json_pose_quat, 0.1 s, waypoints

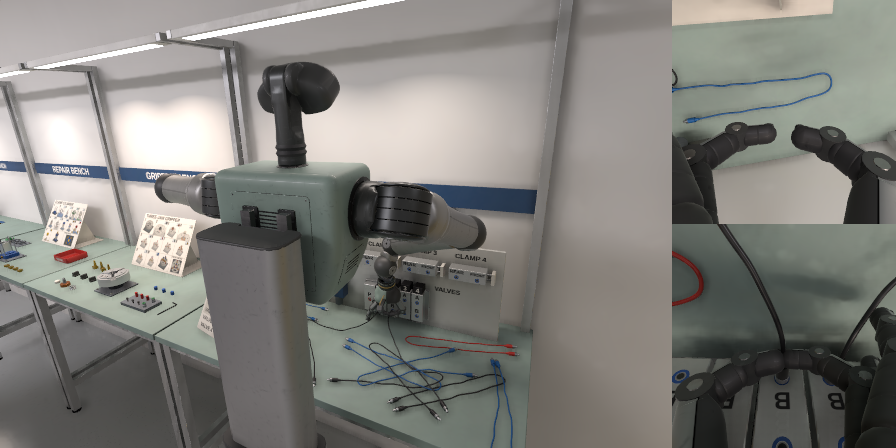R 515 -42 53, 24 3 -97, -13 99 0, 0, tips 0 -8 128, 23 78 145, 0 5 130, -23 78 145. L 455 500 204, 7 -3 -100, 34 94 0, 11, tips 0 15 129, 23 -101 130, 0 -14 131, -23 -101 130. Base. Camera -594 -458 793, 83 47 -31, 48 -88 -5
{"right": {"position": [0.515, -0.042, 0.053], "rotation": [0.124, -0.063, 0.990, 0.006], "gripper": 0.000, "thumb": [0.000, -0.008, 0.128], "index": [0.023, 0.078, 0.145], "middle": [0.000, 0.005, 0.130], "ring": [-0.023, 0.078, 0.145]}, "left": {"position": [0.455, 0.500, 0.204], "rotation": [0.035, 0.172, 0.984, -0.007], "gripper": 0.011, "thumb": [0.000, 0.015, 0.129], "index": [0.023, -0.101, 0.130], "middle": [0.000, -0.014, 0.131], "ring": [-0.023, -0.101, 0.130]}, "base": [0.000, 0.000, 0.000]}

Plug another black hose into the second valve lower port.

{"right": {"position": [0.531, -0.041, 0.056], "rotation": [0.129, -0.067, 0.989, 0.006], "thumb": [0.000, 0.003, 0.120], "index": [0.023, 0.077, 0.145], "middle": [0.000, -0.014, 0.117]}, "left": {"position": [0.458, 0.501, 0.203], "rotation": [0.034, 0.173, 0.984, -0.007], "gripper": 0.012, "thumb": [0.000, 0.016, 0.129], "index": [0.023, -0.103, 0.129], "ring": [-0.023, -0.103, 0.129]}, "base": [0.001, 0.000, 0.000]}
